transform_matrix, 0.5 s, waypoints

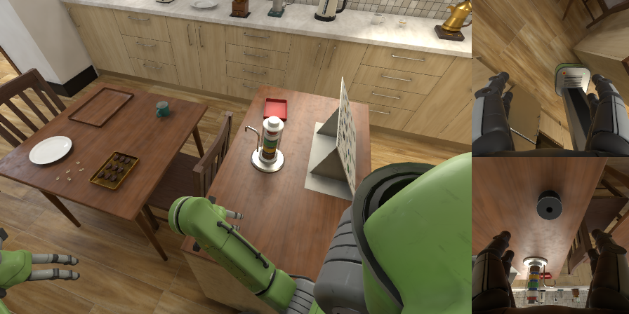R 417 -137 119, 32 -32 -89, 71 71 1, 126, tips 18 -72 147, 18 74 146, -18 74 147, -18 -73 146. L 416 308 201, 0 0 -100, 0 -100 0, 126, tips 18 74 147, 18 -74 147, -18 -74 147, -18 74 147. Base. Head -28 50. Camera 100 -35 797, 57 -30 -77, -47 -88 0
right matrix: -0.630 0.706 0.323 0.417 0.632 0.708 -0.316 -0.137 -0.452 0.005 -0.892 0.119; gripper: 0.126; thumb: 0.018 -0.072 0.147; index: 0.018 0.074 0.146; middle: -0.018 0.074 0.147; ring: -0.018 -0.073 0.146
left matrix: 1.000 -0.001 -0.001 0.416 -0.001 -1.000 0.000 0.308 -0.001 0.000 -1.000 0.201; gripper: 0.126; thumb: 0.018 0.074 0.147; index: 0.018 -0.074 0.147; middle: -0.018 -0.074 0.147; ring: -0.018 0.074 0.147
base: 0.000 0.000 0.000
head: -0.489 0.871

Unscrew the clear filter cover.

right matrix: -0.247 0.965 0.087 0.498 0.915 0.262 -0.306 -0.246 -0.318 0.004 -0.948 0.219; thumb: 0.018 -0.074 0.146; index: 0.018 0.074 0.147; ring: -0.018 -0.073 0.147
left matrix: 1.000 -0.001 -0.001 0.416 -0.001 -1.000 0.001 0.308 -0.001 -0.001 -1.000 0.201
head: -0.487 0.871
